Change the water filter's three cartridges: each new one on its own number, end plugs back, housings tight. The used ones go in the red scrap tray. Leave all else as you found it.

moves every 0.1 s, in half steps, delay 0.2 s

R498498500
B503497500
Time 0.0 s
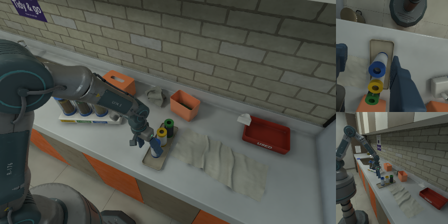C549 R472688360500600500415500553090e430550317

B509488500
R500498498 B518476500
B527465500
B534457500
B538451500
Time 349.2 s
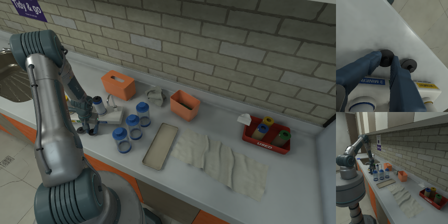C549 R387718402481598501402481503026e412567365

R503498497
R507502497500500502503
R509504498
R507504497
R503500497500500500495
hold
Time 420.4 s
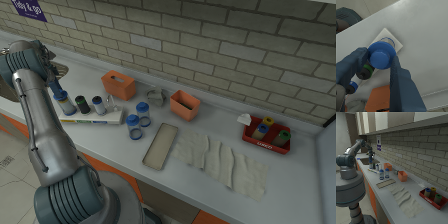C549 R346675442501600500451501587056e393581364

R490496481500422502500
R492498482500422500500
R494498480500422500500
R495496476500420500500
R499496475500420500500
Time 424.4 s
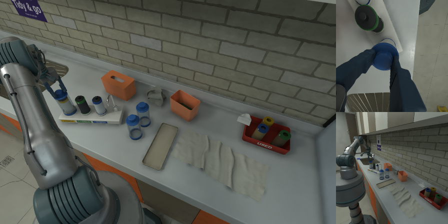C549 R346675433500600499428499430040e393572359

R501498504502544498500
R501498506502544498500
R501498506502544498500
R503498505502544498500
R503498505502542498500
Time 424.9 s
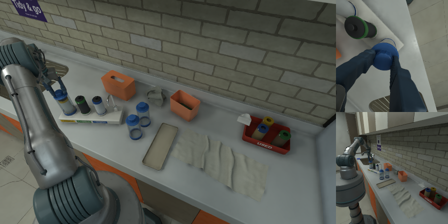C549 R345676434499600499408499461040e393574360

R503496505502542498500
R503496505500544498500
R505496507500544498500
R505496505500542498500
R505496505502542498500
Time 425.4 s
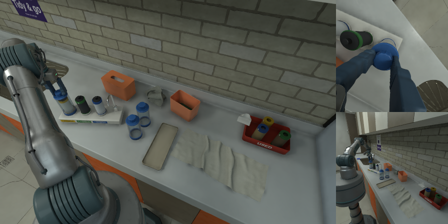C549 R344676436499600499400499498040e393575361

R505496505502542498500
R505496505500542498500
R505496503500538498500
R505496503500534498500
R506496501500526498500
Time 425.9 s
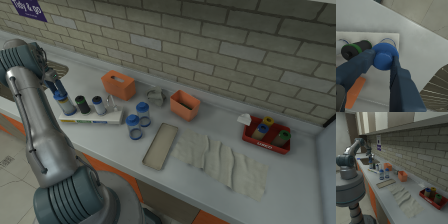C549 R345676438499600499406499533040e393577362

R504496501500518498500
R504496499500510498500
hold
hold
R504496499500506498500
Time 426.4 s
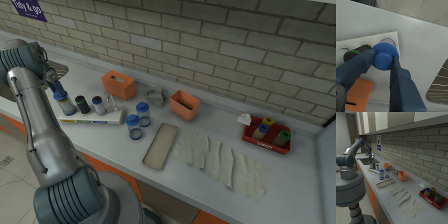C549 R345676439499600500412499547040e393578362

R504496499500512498500
R504496501500518498500
R504496501500520498500
R506496501500522498500
R506496501500524498500
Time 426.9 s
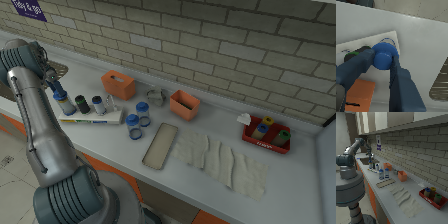C549 R345676439499600500416499554040e393578363

R506496501500524498500
R504496499500524498500
R505496497501520496500
R503496497501516496500
hold
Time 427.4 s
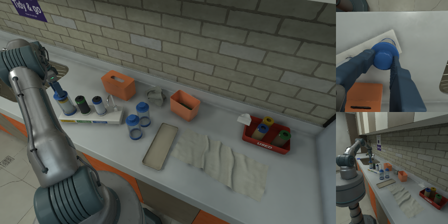C549 R346676440499600500427499568041e394578363

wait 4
R501496494
hold
hold
R501496494500506498515
R501496494500506498508
hold
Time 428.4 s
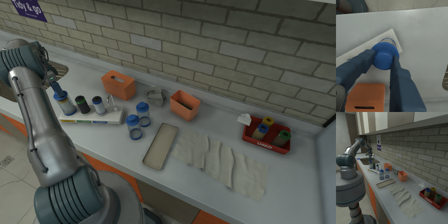C549 R346676440499600500429499571040e393578363

hold
R503496495498500500508
hold
R501498496500500500500
R498496500
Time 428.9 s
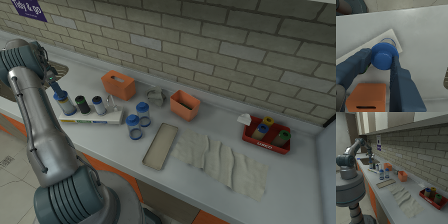C549 R346675440500600500431500572048e393578363

R496496501
hold
hold
hold
hold
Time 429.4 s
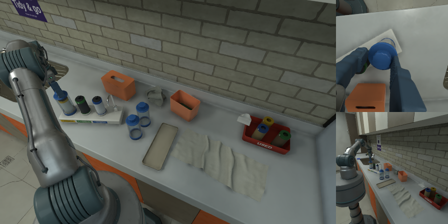C549 R345675440500600500431500572056e393580363

R500486498
R500476498
R502458498
R506448493
R517444487500492500500
R533454478500484500500
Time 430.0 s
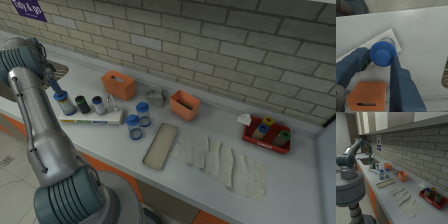C549 R345670441500600500431500572056e393578363

R551468470500476500500
R563484464500468500500
R568494459500464500500
R570498460498464500500
R572498458498464500500
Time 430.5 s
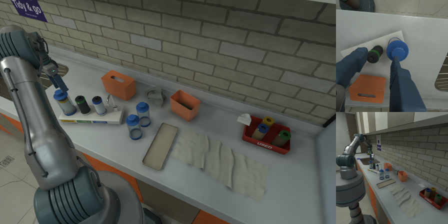C549 R356663435500600501418499557056e399564358

R574498459498464498500
R572498458500464498500
R570498458500462500504
R570498458500462500500
R572496458498464500500
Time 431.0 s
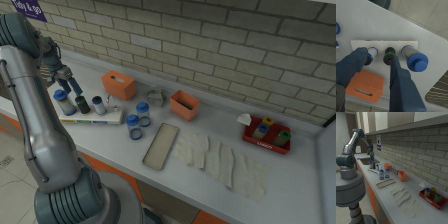C549 R372663426500600500405500532056e409551351

R574496461498464498497
R573496463498464498500
R575498463500464498500
R575502463500464500500
R580502462500464500500
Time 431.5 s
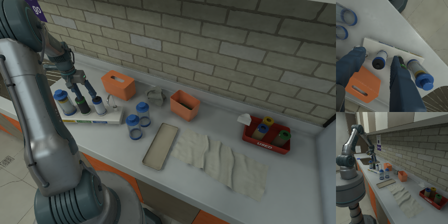C549 R392663416500600500400500496057e418542345

R581502464498464500500
R583504467498464498500
R583508467498464498500
R585508467500464498500
R587506467500464498500
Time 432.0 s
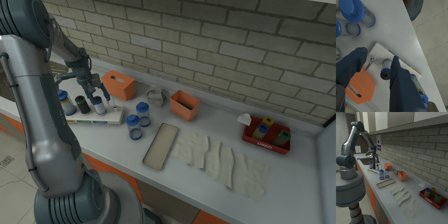C549 R412665408499600500407499464057e428536340

R589506466500464498500
R590508464498462500500
R589510466498462500500
R589512468500464498500
R584518471500466498500
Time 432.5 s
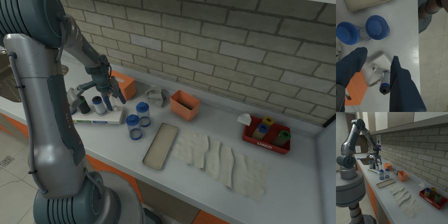C549 R434667400499600500423499436057e438532336

R575526473500470498500
R549540482498480498500
R521550490
R503554495500498498500
R499548496
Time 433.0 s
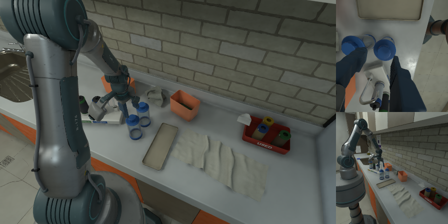C549 R451673395499600500441499420057e446533337

R501536496
R501524496
R501512496
hold
hold
